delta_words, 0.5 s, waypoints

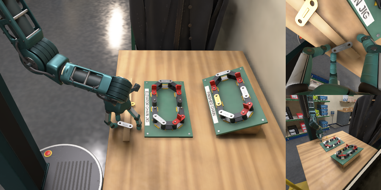R -85 736 597, -1 100 0, 24 0 -97, 58, tips 0 -18 152, 66 38 153, -15 8 152. Base. Camera 752, 0 70 71, 100 -1 0

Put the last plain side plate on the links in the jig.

R up 1 tipaway 0 close 3t500500500i493497500m498501500 B500500500
